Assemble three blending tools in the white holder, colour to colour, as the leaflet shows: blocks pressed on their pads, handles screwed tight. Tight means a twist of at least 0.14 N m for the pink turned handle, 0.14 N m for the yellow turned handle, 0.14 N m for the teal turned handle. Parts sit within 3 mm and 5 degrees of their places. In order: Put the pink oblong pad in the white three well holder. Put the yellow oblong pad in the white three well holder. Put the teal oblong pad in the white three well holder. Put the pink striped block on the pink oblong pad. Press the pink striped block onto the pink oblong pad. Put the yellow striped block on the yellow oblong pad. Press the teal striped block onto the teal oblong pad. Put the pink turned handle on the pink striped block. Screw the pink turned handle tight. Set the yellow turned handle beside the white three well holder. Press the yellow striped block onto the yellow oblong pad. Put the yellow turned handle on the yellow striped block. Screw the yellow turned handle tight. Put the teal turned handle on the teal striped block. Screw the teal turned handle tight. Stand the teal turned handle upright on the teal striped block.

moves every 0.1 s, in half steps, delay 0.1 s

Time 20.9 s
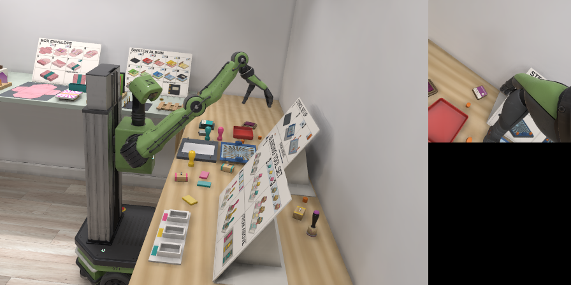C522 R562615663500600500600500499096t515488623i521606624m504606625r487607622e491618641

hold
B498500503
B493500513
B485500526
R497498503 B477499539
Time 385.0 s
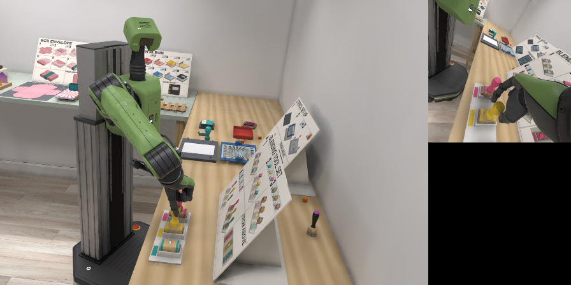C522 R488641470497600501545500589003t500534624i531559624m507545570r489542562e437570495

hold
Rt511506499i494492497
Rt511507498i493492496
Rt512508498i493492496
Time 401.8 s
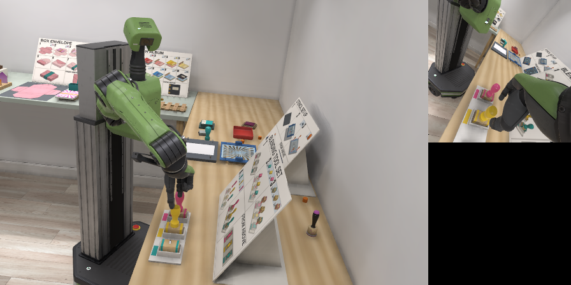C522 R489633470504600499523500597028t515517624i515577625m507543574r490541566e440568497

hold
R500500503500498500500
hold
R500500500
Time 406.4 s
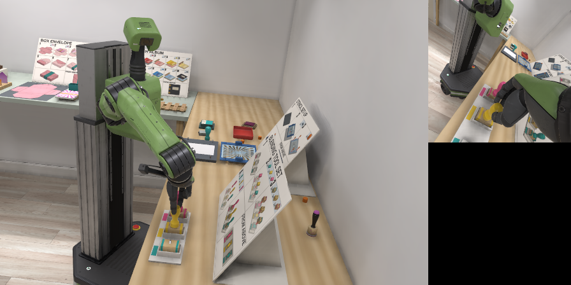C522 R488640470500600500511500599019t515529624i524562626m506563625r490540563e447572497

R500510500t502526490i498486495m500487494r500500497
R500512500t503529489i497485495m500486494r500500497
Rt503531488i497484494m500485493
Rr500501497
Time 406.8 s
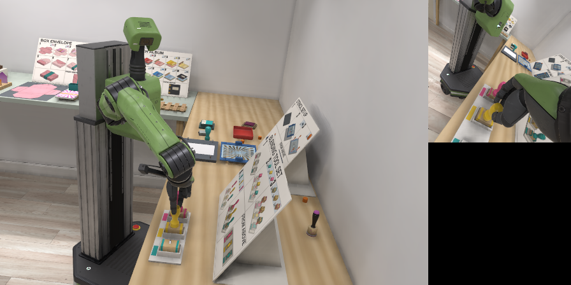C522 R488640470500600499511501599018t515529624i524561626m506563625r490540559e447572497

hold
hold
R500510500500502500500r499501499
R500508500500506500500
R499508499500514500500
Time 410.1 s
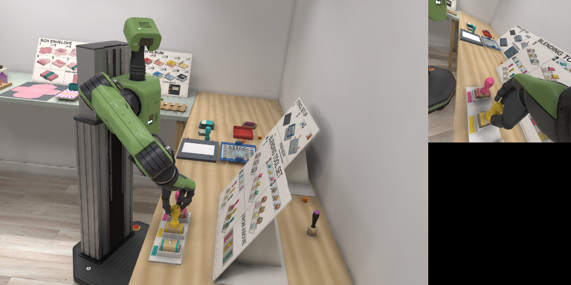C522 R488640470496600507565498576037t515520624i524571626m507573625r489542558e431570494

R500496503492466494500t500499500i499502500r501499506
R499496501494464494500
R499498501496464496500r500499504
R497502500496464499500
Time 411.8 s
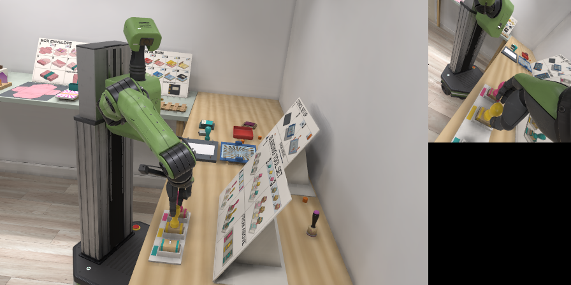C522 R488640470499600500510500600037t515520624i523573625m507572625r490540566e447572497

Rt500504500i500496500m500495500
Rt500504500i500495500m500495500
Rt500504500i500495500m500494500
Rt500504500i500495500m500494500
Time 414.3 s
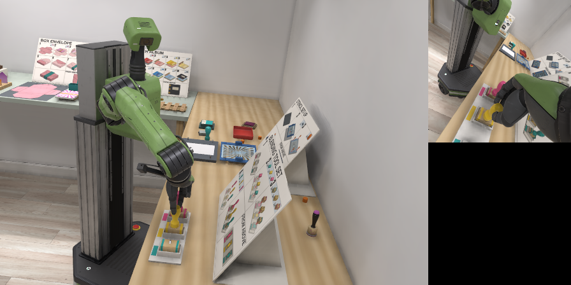C522 R488640470500600499516501599018t515529624i524560625m506563625r490543556e445571497

R501508499500520500500
R501510499500520500500
R500510497501520499500
R501510499501518501500
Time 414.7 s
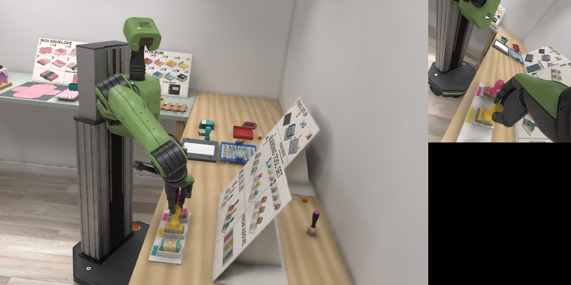C522 R488640470500600499529501596018t515529624i524560625m506563625r490543556e441570496

R501510499501518501500
R501510499501520501500
R501510499503520500500
R501510499503520503500
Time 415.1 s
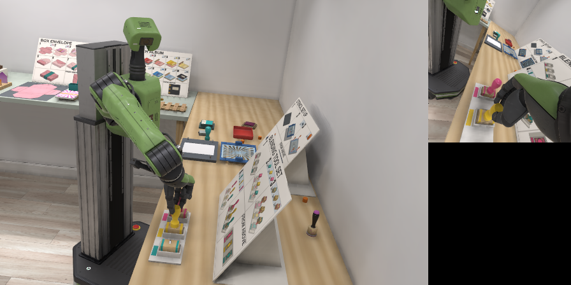C522 R488640470500600500543500590018t515529624i524560625m506563625r490543556e436569495

R501510499503520503500
R500510497504520504500
R500510497504518504500
R501510499504518504500
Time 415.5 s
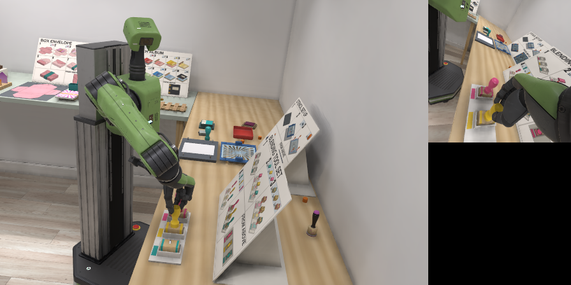C522 R488640470498600502554499584018t515529624i524560625m506563625r490543556e434569495

R501510499506520503500t505531488r500501500
R500508497506520503500
R500508497506520503500
R501508499506520506500
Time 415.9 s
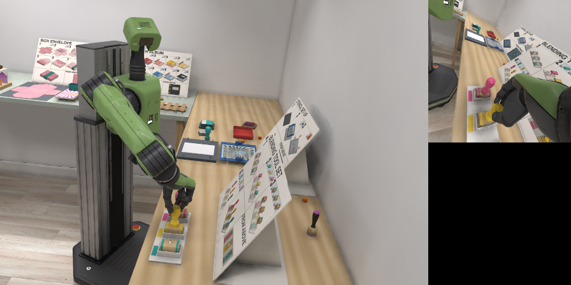C522 R489640470496600506565498576018t515529624i524561625m506563625r490543556e431569494

R501508499506518506500
R501508499503512503500
hold
hold
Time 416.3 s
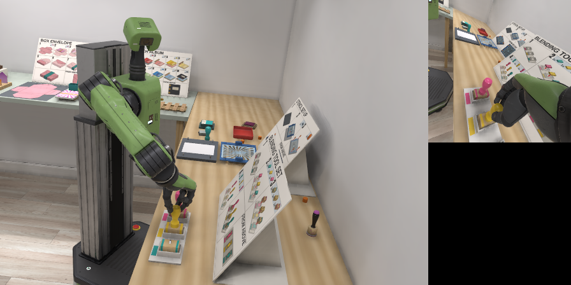C522 R489640470495600508571498570018t516529624i524561625m506563625r490543556e430570494

hold
hold
R499508499504506501500
R499508499506512503500
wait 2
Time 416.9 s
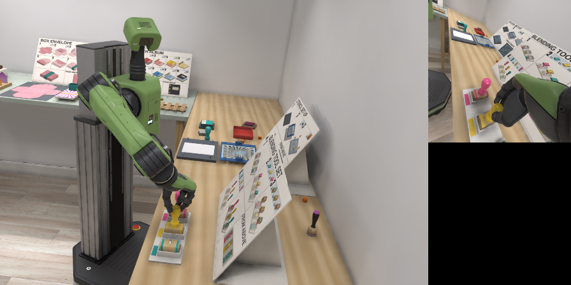C522 R489640470494599510575497566018t516529624i524561625m506563625r490543556e429570494

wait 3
R499506499t502516496i499493498m500491497
R499504499t500499500i500499500m500499500
Rt500498500i500502500m500501500
R499504501t500498500i500503500m500503500
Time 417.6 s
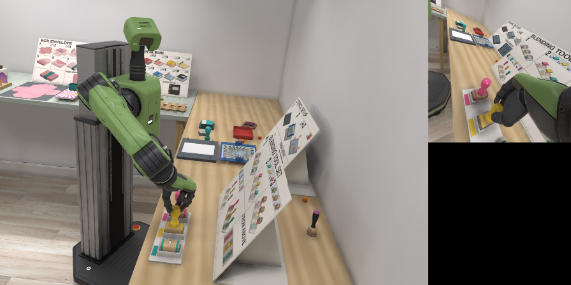C522 R489640470494599511575497566021t516527625i524562625m506564626r490543556e429570494

R499502501499492499500t500497500i500504500m500504500
R499500501494480497500t500494500i500508500m500508500r500499502
R499498501493472496500t500490500i499512500m500512500r500499505
R499496504492466494500t500493500m500508500r500499505
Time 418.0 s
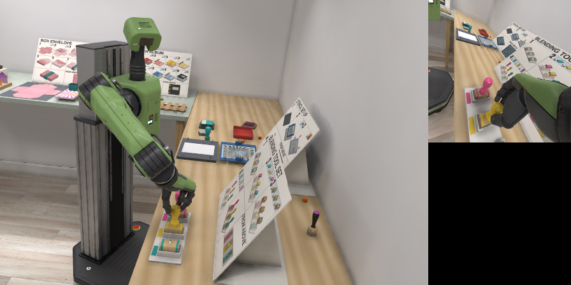C522 R488640470495600508569498573031t516523625i524568625m506570626r490543557e430570494

R499494504492464494500t499497500i500505500r500499505
R500496503493462493500i500501500r500499505
R499498501494462494500r500498504
R499500499494462497500r500499503
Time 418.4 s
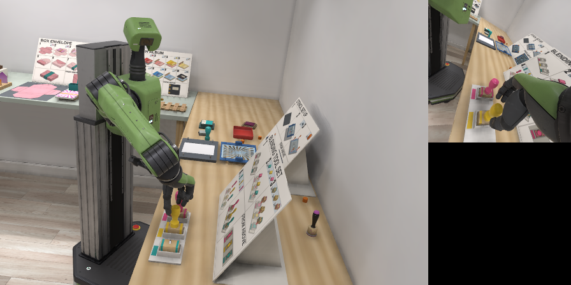C522 R488640470499600501544500590043t515518625i524575625m507576626r490541564e436569496

R499502499497464500500
R500502500499466501500
R501502501500470500500
R503502503500476500500
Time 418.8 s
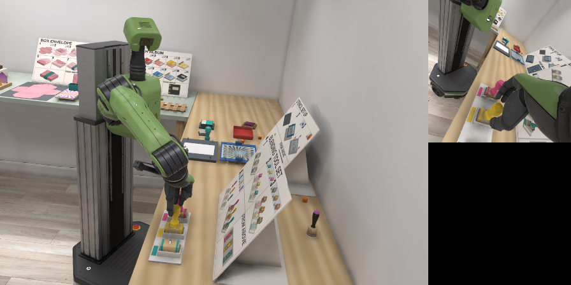C522 R488640470499600499523501597043t515518625i524575625m507576626r490541566e442570496

R501502501500482500500
R501500501500486500500
R501500501500492500500
hold
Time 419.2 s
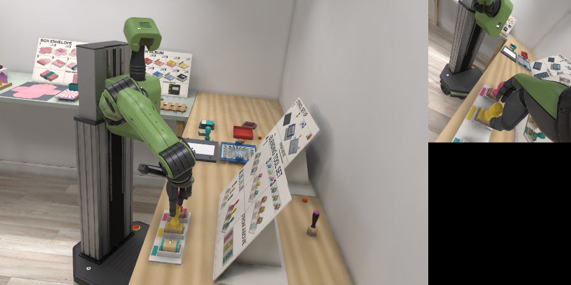C522 R488640470499600500510500599043t515518625i524575625m507576626r490541566e446572497

hold
Rt500505500i500496500m500495500
Rt500506500i500495500m500494500
Rm500494500
Rt500505500i500495500m500494500
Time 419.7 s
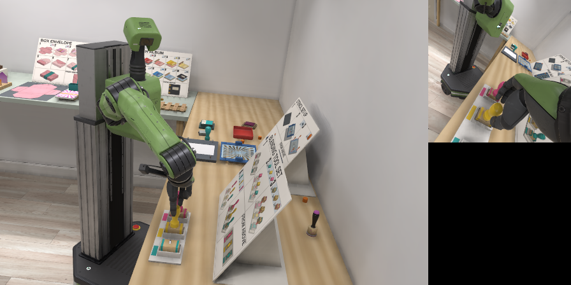C522 R489640470499600500510500599034t515522625i524572625m507571626r490541566e447572497

Rt500505500i500495500m500494500
Rt500505500i500495500m500494500
Rt500505500i500495500m500494500
Rt500503500i500495500m500494500
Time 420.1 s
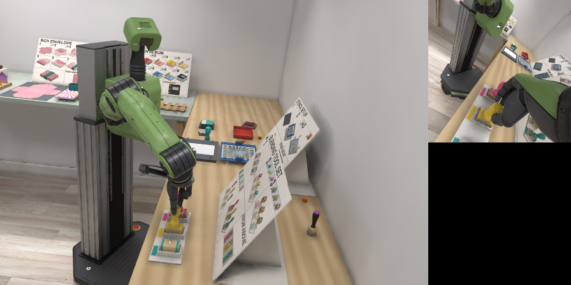C522 R489640470499600500510500599023t515527625i524566625m507565626r490541566e447572497

Rt500500499i500495500m500499499
Ri500497500
Rt501515496i499496499m499493497r500500499
Rt502526492i498492497m499488495r500500497
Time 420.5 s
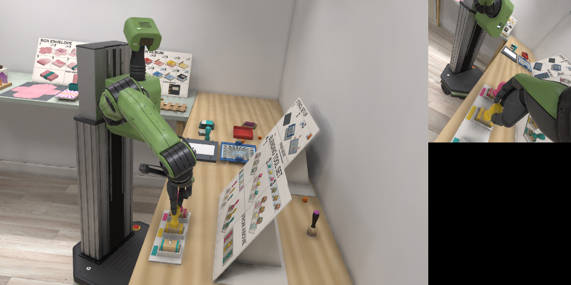C522 R489640470499600500510500599022t515526625i524562626m507564626r490541566e447572497

Rt502526492i498491496m499487495
R500504500t502523493i498490496r500500497
R500506500r500500497
R500508500t503524492i499489496m500486494
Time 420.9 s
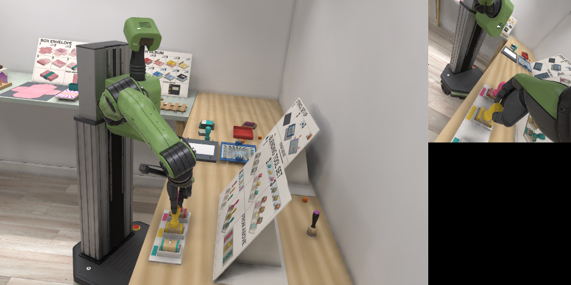C522 R489640470499600500510501599018t515529624i523562625m506563625r490541562e447572497

R499510499t503527490i499488496m500485493r500500497
Rt503530489i498487496m500484493r500501497
Rt503531487i497486495m499483492
Rr500501498
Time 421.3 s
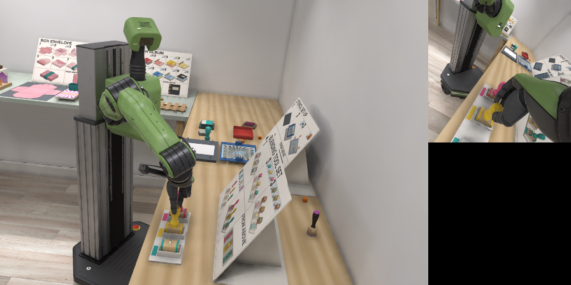C522 R488640470500600499510501599018t515529624i524562625m506563625r490541558e447572497

Rr500501498
hold
R501510499500502500500
R501510499500506500500
R500510500500512500500
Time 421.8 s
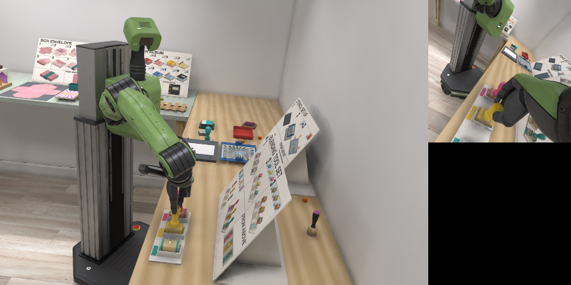C522 R488640470500600499510501599017t514530624i523562625m505563625r490542556e447572497

R500510500500516500500
R500510500500516500500
R501510499500518500500
R501510499500518500500
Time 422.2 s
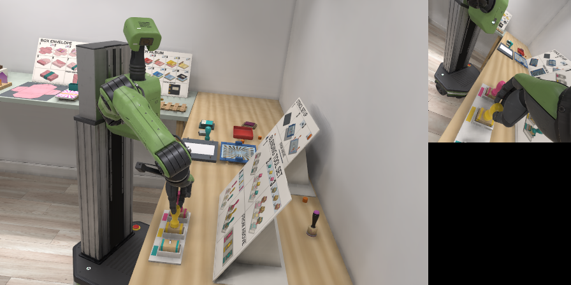C522 R488640470500600499520501598017t514530624i523562625m505563625r490542556e443571497

R501510499500518500500
R501510499500518500500
R501510499501518501500
R501510499501518501500
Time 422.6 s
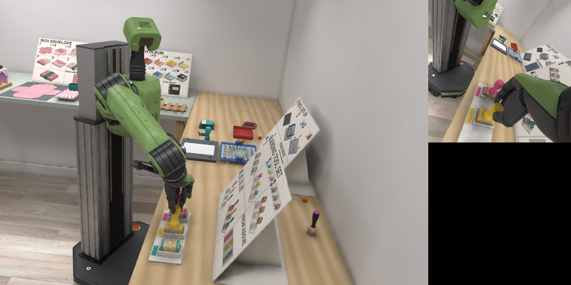C522 R488640470500600499532501595017t514530624i523562625m505563625r490542556e440570496

R501510499501516501500
R500510497501516501500
R501510499503518503500
R501510499503518503500t504530489m500482492r500501500
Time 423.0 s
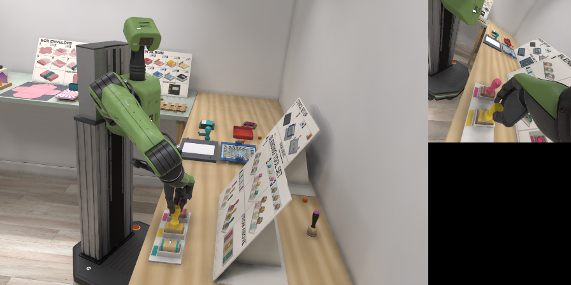C522 R488640470499600500543500591017t514530624i523562625m505563625r490542556e437569496

R501510499504516501500
R501510499501512501500
hold
hold
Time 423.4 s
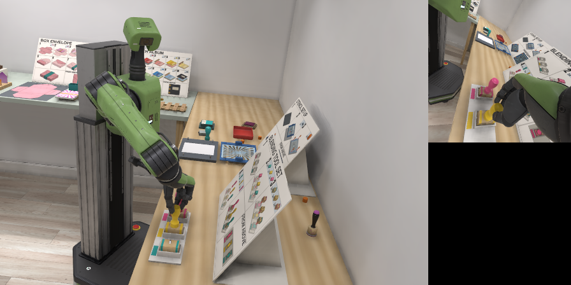C522 R488640470498600502552499585017t514530624i523562625m505563626r490543556e434569495

R500510500
hold
hold
R501510499501508501500
R501510499503516503500
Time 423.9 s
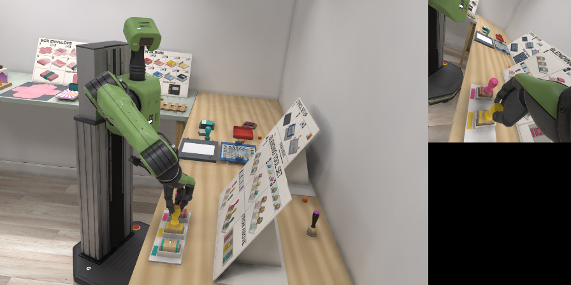C522 R488640470498600502553499585017t514530624i523562625m505563626r490543556e434569495

R501510499506520503500
R501510499507522504500
R501510499507522504500
R501510499507522504500
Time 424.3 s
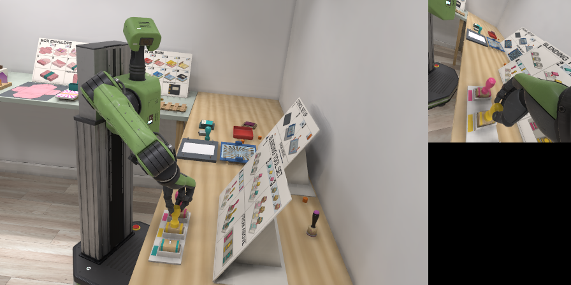C522 R489640470496600506564498576017t514530624i523562625m505563626r490543556e431569495

R501510499507520504500t504530488m501482491
R501510499506520506500
R501510499504514504500
hold
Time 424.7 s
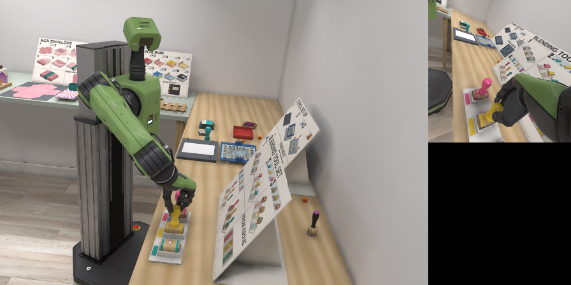C522 R489640470494599509574498568018t515530624i524562625m507563626r490543556e430570494

hold
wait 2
R497506500t501516496i499493498m498490496
R497504500t500501500i500499500m500499500
Rt500498500i500502500m500501500
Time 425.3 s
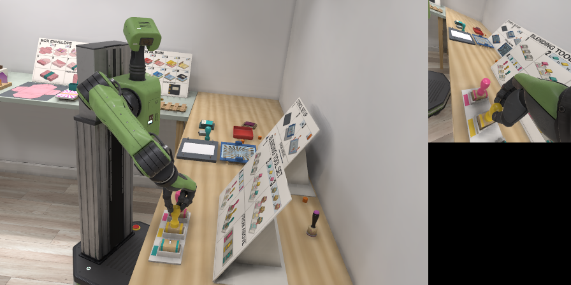C522 R489640470494599510575498566018t514529624i524562625m507563626r490543556e429570494

R499504501500498500500t500498500i500503500m501503500
R499504501499490499500t500497500i500504500m501504500
R497502500494482497500t500493500i500508500m500509500r500499502
R497498500493472496500t501489499i500511500m499513499r500498506
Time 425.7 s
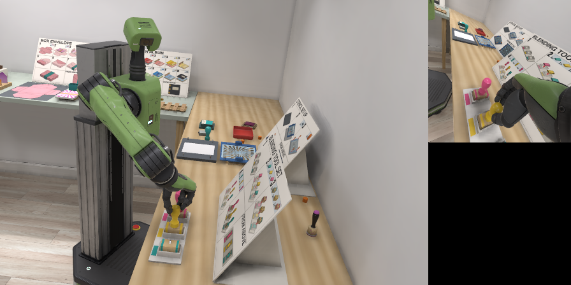C522 R489641470494599509572498569026t514526625i524566625m508567626r490543556e430570494

R497496503492466494500t501492500i500508500m498509499r500497507
R499494504492464494500t500497500m499503500r500498506
R500496503493462493500r500499504
R500498503494462494500t500501500m500499500r500500503
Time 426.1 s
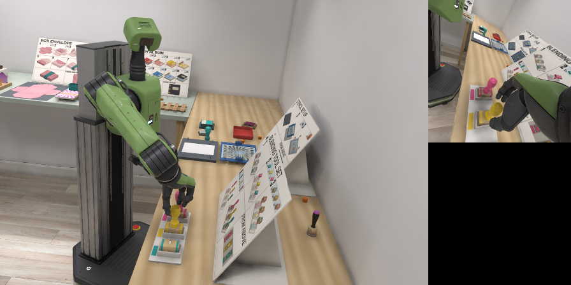C522 R488640470497600503553499585044t515517624i524575625m507577625r490540564e433569495

R499500501494462497500
R500502500497464500500
R500502500499466501500
R500502500500470500500
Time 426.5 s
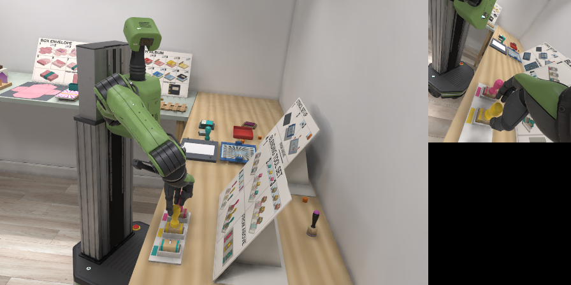C522 R488640470499600499529501596043t515518624i524575625m507576625r490540566e440570496

R501502501500476500500
R501502501500482500500
R501500501500486500500
R500500500500492500500
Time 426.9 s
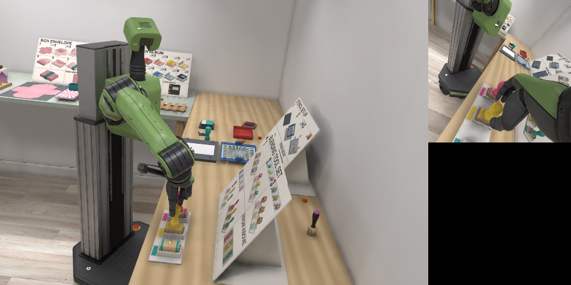C522 R488640470499600500511501599043t515518624i524575625m507576625r490540566e446572497

hold
hold
Rt500504500i500496500m500496500
Rt500505500i500495500m500495500
Rt500505500m500495500
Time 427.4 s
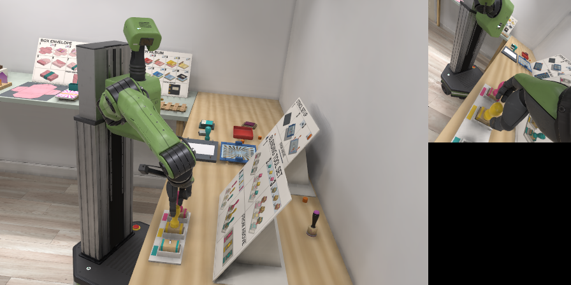C522 R488640470499600500510500599039t515519624i524573625m507574625r490540566e447572497

Rt500504500i500495500m500495500
Rt500504500i500495500m500495500
Rt500504500i500495500m500495500
Rt500504500i500495500m500495500
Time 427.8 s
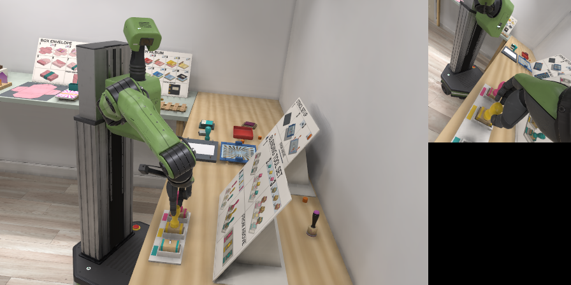C522 R488640470499600500510500599028t515525624i524567625m507568625r490540566e447572497

Rt500504500i500495500m500495500
Rt500505500i500495500m500495500
Rt500500499i500497500m499500500
Rt501512497i499495499m499495498r500500499
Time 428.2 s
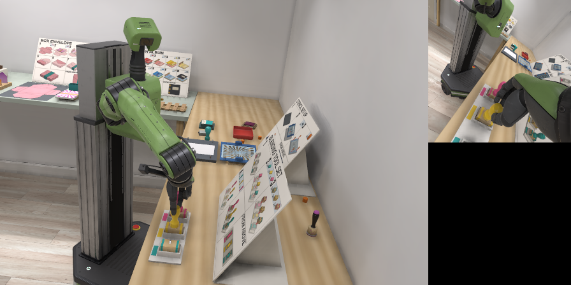C522 R488640470499600500510500599021t515527625i524562626m507564626r490540566e447572497

Rt502524492i498490496m499490495r500500497
Rt503528490i497488495m500487494
Rt502521493i498490496m500490495r500500497
Rt502521493i498489496m500488495r500500497
hold
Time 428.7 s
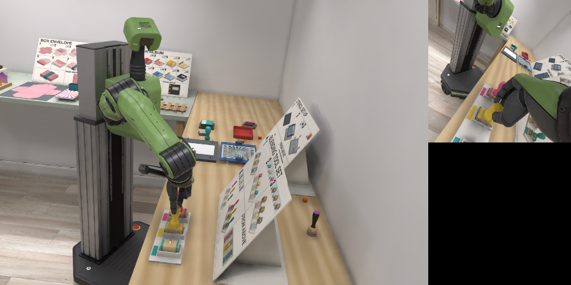C522 R488640470499600500510500599018t515530624i524562625m506564625r490540562e447572497

Rt502522493r500500497
R501504501
R501506501t502523492i498488496m499487495r500501497
R501508501t502525491i497487496m499486494
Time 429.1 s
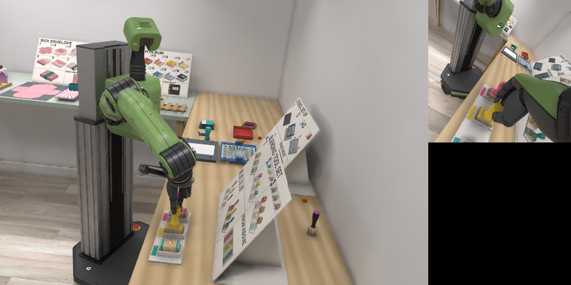C522 R488640470500600499510501599018t515530624i524562625m506564625r490540559e447572497

R500510500t503528489i497486495m499485493r500501498
Rt503530489i497485495m500484493r500501498
hold
R501510499t503529488r500501499
Ri497485494
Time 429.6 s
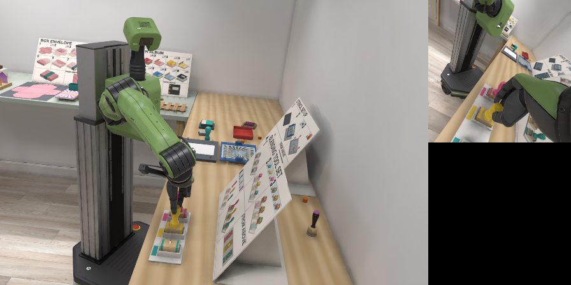C522 R488640470500600499510501599018t515530624i524562625m506563625r490542556e447572497

hold
R500510500500502500500
R500508500500506500500
R500508500500512500500
R500508500500516500500
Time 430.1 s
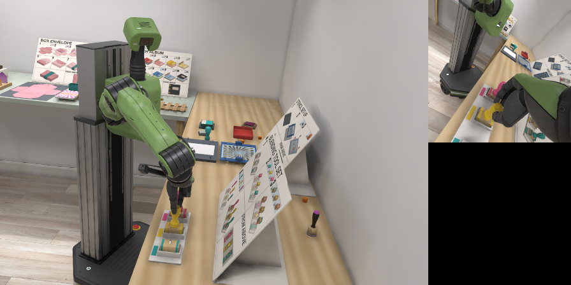C522 R489640470500600499512501599017t515530624i524561625m507563625r490543556e446572497

R501508501500516500500
R501506501500516500500
R500508500500518500500
R499508499500518500500
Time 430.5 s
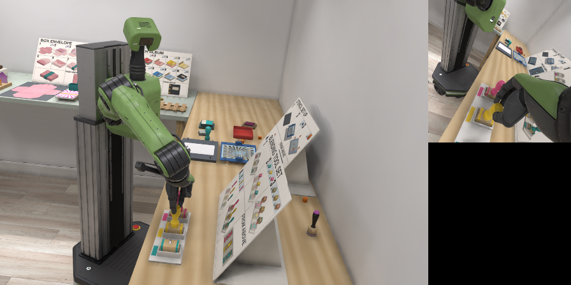C522 R489640470500600499523501597017t514530624i524561625m507564625r490543556e443570497

R499508499500518500500
R501508499501518501500t505529489
R501508499501518501500
R501508499501516501500
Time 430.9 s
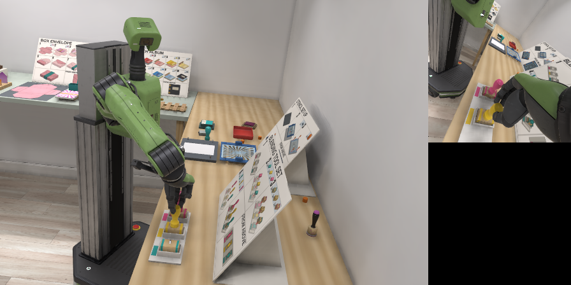C522 R488640470500600499536501593017t514530624i524561625m507564625r490543556e438569496

R501508499501516501500
R501508499503518503500
R500508497503518503500
R500508497504516501500
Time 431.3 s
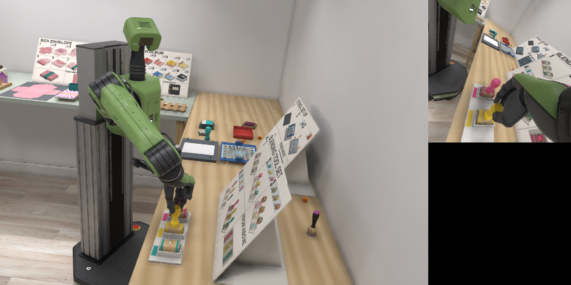C522 R489640470499600500545500589018t514530624i524561625m507563625r490543556e436569495

R500508500503512500500
R500508500
Rt506529489m498483492
hold
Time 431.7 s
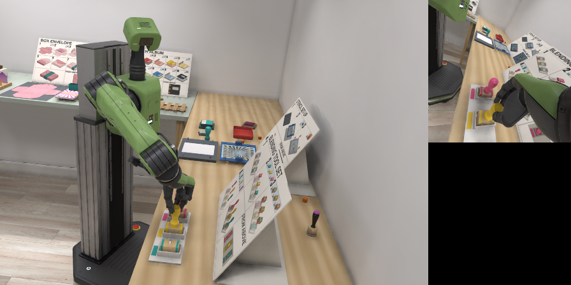C522 R488640470499600502553499585017t514530624i524561625m507564625r490543556e434569495

hold
R501508499503508503500
R500508497504516504500
R500508497504520504500
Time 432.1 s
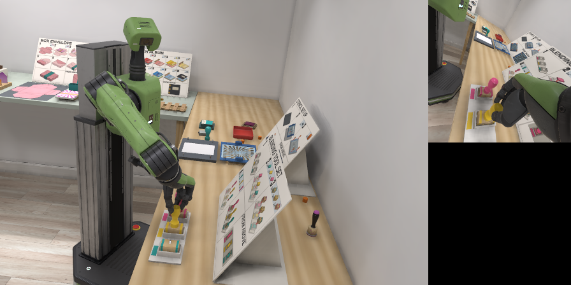C522 R489640470498600502554499584017t516529624i524561625m505562625r490543556e434569495

R499510499507522504500t503530489m501485493
R501510499507522504500
R501510499507522504500
R500510497507520504500
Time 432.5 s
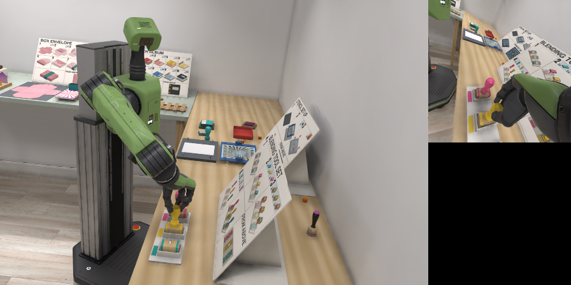C522 R489640470496600506566498575017t516530624i524561625m505563625r490543556e431569494

R499510499507518504500t502530488
R500510500506512503500
R500510500503506503500
hold
